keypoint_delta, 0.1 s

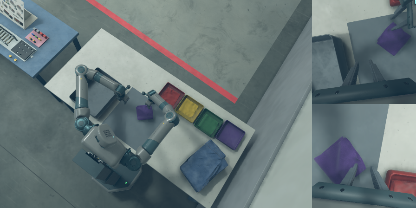R 56 2162 766, -2 100 -3, 60 4 80, 50. L -197 2029 753, 0 100 0, 80 0 -61, 40. Base. Camera 2976, 5 94 34, 100 -5 0

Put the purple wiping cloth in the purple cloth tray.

R500503500503500503498500495 L500500500 B500500500
